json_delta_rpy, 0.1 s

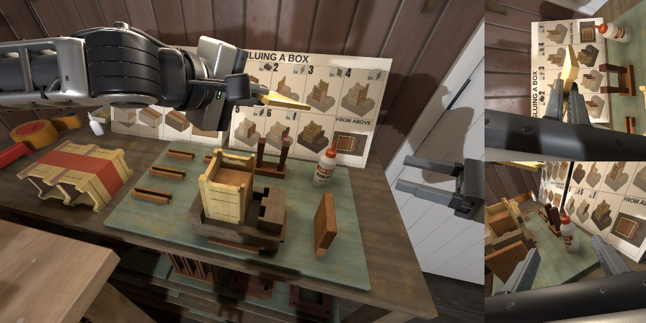R 474 -223 145, 41 89 -20, 91 -42 0, 75. L 458 75 276, 76 -52 -39, -32 22 -92, 7. Base. Head 14 42. Camera 121 20 430, 72 18 -67, 24 -97 0

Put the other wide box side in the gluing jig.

{"left": {"position": {"x": -1.1, "y": -7.3, "z": 0.6}, "rotation": {"roll": 1.8, "pitch": 2.9, "yaw": 2.0}, "grip": 0.00}}
